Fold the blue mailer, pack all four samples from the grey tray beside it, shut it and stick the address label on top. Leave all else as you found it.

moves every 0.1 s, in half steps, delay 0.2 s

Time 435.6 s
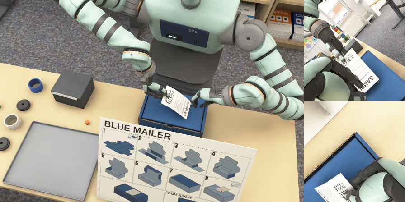C557 R520700380585548477454588513000t513534604i517543604m503543605e439631430 L546705377474596506594526477007t513471605i518451606m503451605e634713379

R502512504 L487504505
R500510504e507498495 L487504505
R495510504t500509497i500495498m501496498 L485504506
R495510504 L481504506
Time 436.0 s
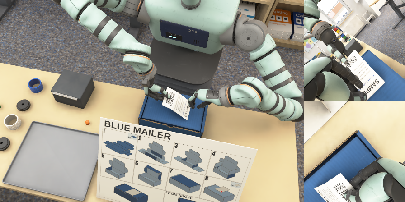C557 R521703381585548479453588512000t513534604i517543604m503543605e441631428 L543706377474596506594526477007t513471605i518451606m503451605e632714378

R494510502 L480504504
R494510502 L483506505
R495512504 L483506507e479516496
R495514504e502504495 L481506506
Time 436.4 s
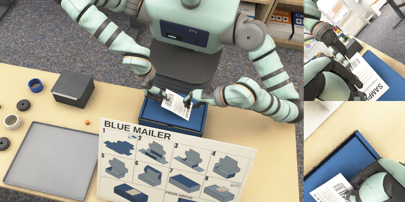C557 R520705381585548479454588512000t513534604i518543604m504543605e441631428 L540707378474597506594526477007t513471605i518451606m503451605e629715376

R493512505 L479506507
R495506504 L487502505
hold
hold
